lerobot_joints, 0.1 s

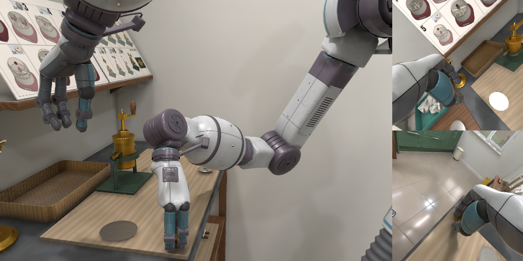R joints 39 16 -34 106 56 -90 -51, 535 43 33, 0 0 -100, -11 99 0, 15, tips 22 39 153, 30 73 154, 5 75 155. L joints 121 42 -107 107 68 -50 48, 738 65 304, 0 0 -100, -89 46 0, 30, tips 21 -32 153, 30 -83 155, 5 -83 154. Torso joints 511. Base. Camera 476 667 433, 2 -97 -24, -100 -2 0
{"right_j1.pos": 38.7, "right_j2.pos": 15.8, "right_j3.pos": -33.5, "right_j4.pos": 105.8, "right_j5.pos": 56.1, "right_j6.pos": -90.5, "right_j7.pos": -50.8, "right_grip.pos": 12, "right_thumb_x.pos": 22.1, "right_thumb_y.pos": 38.7, "right_thumb_z.pos": 153.0, "right_index_x.pos": 29.7, "right_index_y.pos": 73.0, "right_index_z.pos": 154.5, "right_middle_x.pos": 5.4, "right_middle_y.pos": 74.6, "right_middle_z.pos": 154.7, "left_j1.pos": 120.6, "left_j2.pos": 42.3, "left_j3.pos": -107.4, "left_j4.pos": 107.4, "left_j5.pos": 68.4, "left_j6.pos": -50.3, "left_j7.pos": 48.2, "left_grip.pos": 26, "left_thumb_x.pos": 21.2, "left_thumb_y.pos": -32.3, "left_thumb_z.pos": 153.3, "left_index_x.pos": 29.8, "left_index_y.pos": -83.1, "left_index_z.pos": 154.7, "left_middle_x.pos": 5.3, "left_middle_y.pos": -83.2, "left_middle_z.pos": 154.3, "t1.pos": 511.3, "forward.pos": 0.0, "left.pos": 0.0, "turn_left.pos": 0.0}

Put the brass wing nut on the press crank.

{"right_j1.pos": 39.0, "right_j2.pos": 15.8, "right_j3.pos": -33.5, "right_j4.pos": 106.2, "right_j5.pos": 56.3, "right_j6.pos": -90.9, "right_j7.pos": -50.3, "right_grip.pos": 0, "right_thumb_x.pos": 22.8, "right_thumb_y.pos": 48.6, "right_thumb_z.pos": 150.0, "right_index_x.pos": 29.3, "right_index_y.pos": 68.1, "right_index_z.pos": 153.0, "right_middle_x.pos": 5.8, "right_middle_y.pos": 70.1, "right_middle_z.pos": 153.1, "left_j1.pos": 120.6, "left_j2.pos": 42.3, "left_j3.pos": -107.4, "left_j4.pos": 107.4, "left_j5.pos": 68.4, "left_j6.pos": -50.3, "left_j7.pos": 48.2, "left_grip.pos": 25, "left_thumb_x.pos": 21.3, "left_thumb_y.pos": -32.2, "left_thumb_z.pos": 153.3, "left_index_x.pos": 29.8, "left_index_y.pos": -82.8, "left_index_z.pos": 154.9, "left_middle_x.pos": 5.4, "left_middle_y.pos": -82.7, "left_middle_z.pos": 154.2, "t1.pos": 511.3, "forward.pos": 0.1, "left.pos": 0.1, "turn_left.pos": 0.0}
